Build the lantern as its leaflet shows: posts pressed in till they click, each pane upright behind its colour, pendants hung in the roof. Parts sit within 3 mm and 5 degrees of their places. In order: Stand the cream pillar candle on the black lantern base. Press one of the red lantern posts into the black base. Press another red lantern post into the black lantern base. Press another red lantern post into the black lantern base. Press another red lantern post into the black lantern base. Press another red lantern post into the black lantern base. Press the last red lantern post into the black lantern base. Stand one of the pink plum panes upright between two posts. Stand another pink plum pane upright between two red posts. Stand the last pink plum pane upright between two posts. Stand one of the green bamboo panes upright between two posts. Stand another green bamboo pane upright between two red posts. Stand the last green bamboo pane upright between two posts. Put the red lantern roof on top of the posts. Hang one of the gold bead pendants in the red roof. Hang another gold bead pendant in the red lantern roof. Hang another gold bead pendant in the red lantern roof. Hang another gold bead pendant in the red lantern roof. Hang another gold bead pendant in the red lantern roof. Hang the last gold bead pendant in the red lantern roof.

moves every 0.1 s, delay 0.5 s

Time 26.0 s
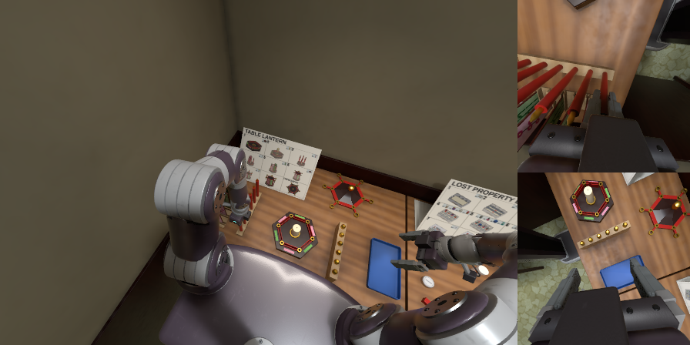C554 R614673298467591524558500582092e595566263 L479722343492600503460499408015e480596328

L502472498
L505467496
L516466491
L528469487
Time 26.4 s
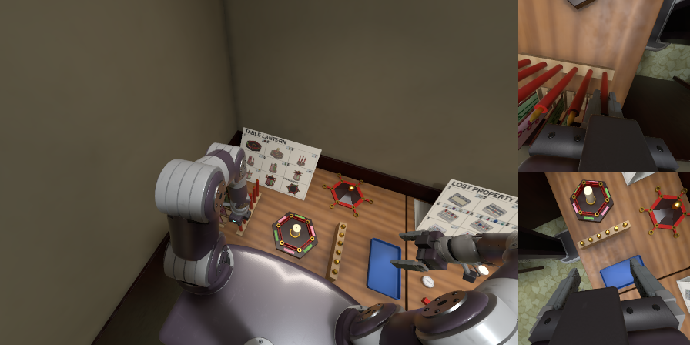C554 R614673298467591524558500582092e595566263 L479721343492600503460499408015e480596328

L538480483
L544493480
L547500480
L548502480
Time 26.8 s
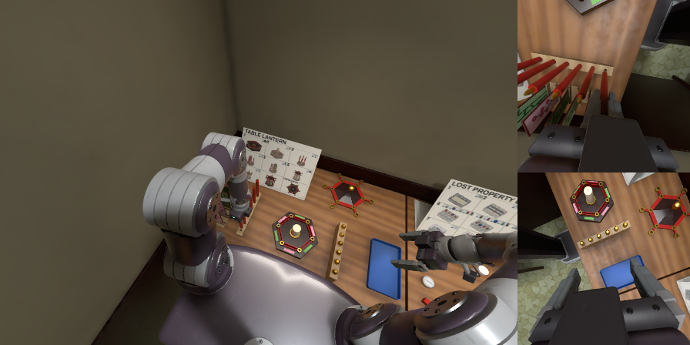C554 R614673298467591524558500582092e595566263 L482707341492600504460501408015e482582325

L549501479
L550500478
L548499479
L548498480
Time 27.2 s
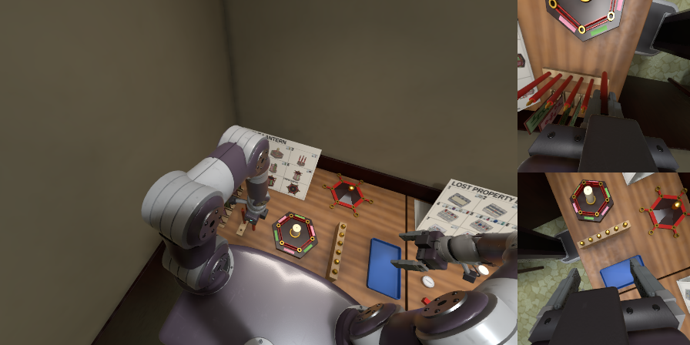C554 R614673298467591524558500582092e595566263 L500702335491599504460500408015e496577319

L549498481
L547500482
L542507483
L535514486
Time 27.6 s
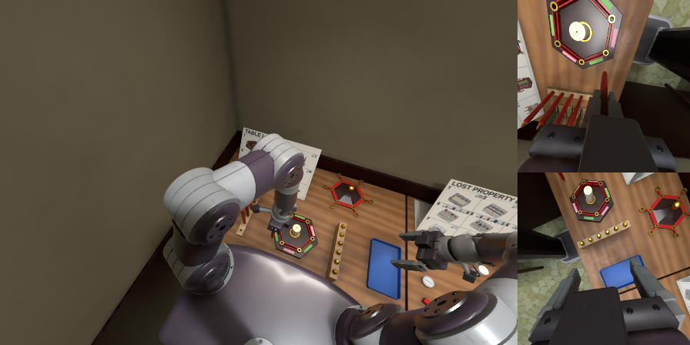C554 R614673298467591524558500582092e595566263 L518702327491599504460500408015e508578315

L521516491
L508514496
L501508499
hold
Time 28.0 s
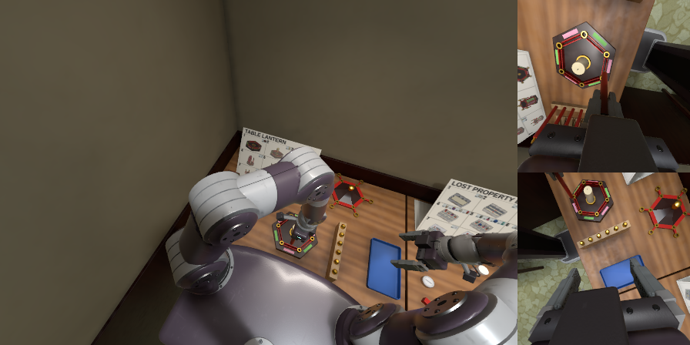C554 R614673298467591524558500582092e595566263 L539702320491600504460500408015e521579308

hold
hold
hold
hold
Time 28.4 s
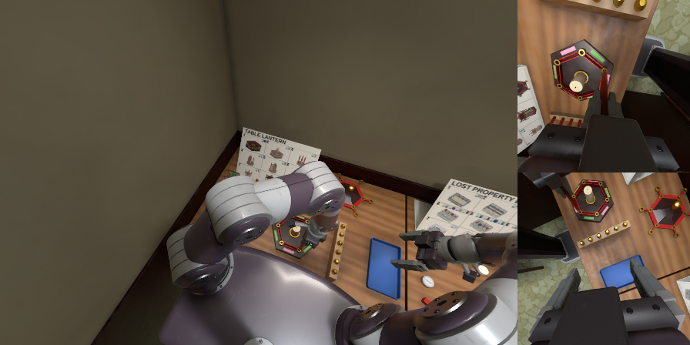C554 R614673298467591524558500582092e595566263 L547709317491600503460500408015e528587305

Re500499500 L498499500e496502499
hold
L497499500
hold
hold
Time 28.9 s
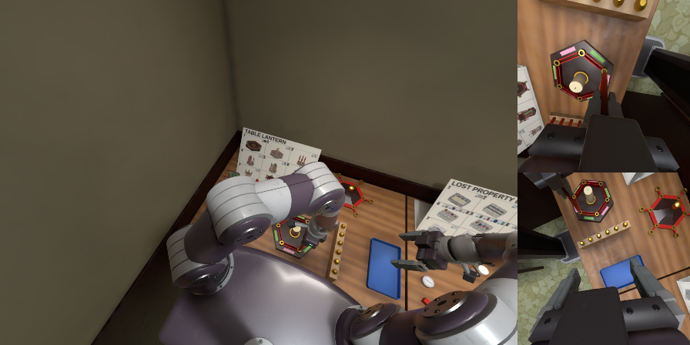C554 R614673298467591524558500582092e595566263 L547709317492600503460500408015e528587305

hold
L499504499
L499507499
L499507499
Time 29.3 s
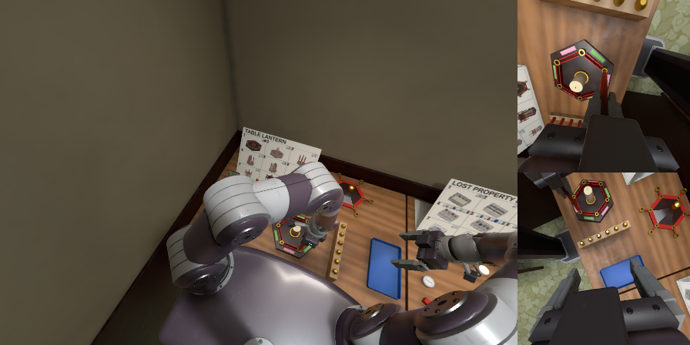C554 R614672298467591524558499582092e595565263 L547708317492600503460500408015e527587305

L498505499
L498505499
L498506500
L499508499
L499509499
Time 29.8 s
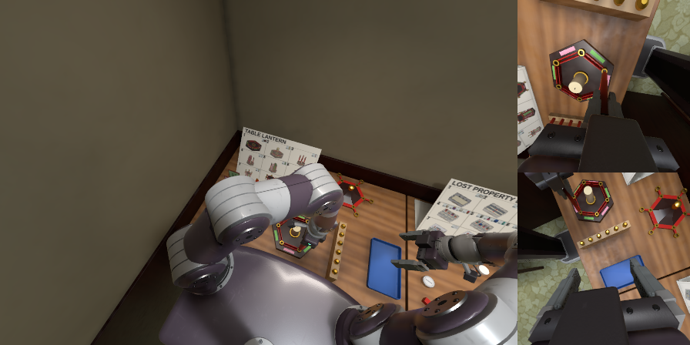C554 R614672298467591524558500582092e595565263 L547710317492600503460500408015e527588305

L499508500
L499506500
L499505500
hold
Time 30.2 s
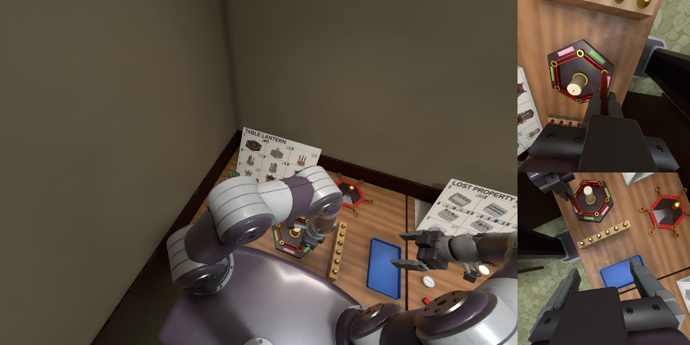C554 R614672298467591524558500582092e595565263 L547713317492600503460500408015e528592305

hold
L499505500500500500514
L499505500500500500513
hold
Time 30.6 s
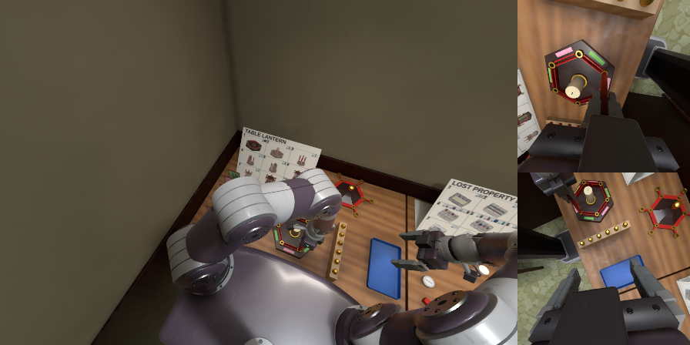C554 R614672298467591524558499582092e595565264 L547716317492600503460500408015e529593305

hold
hold
hold
hold
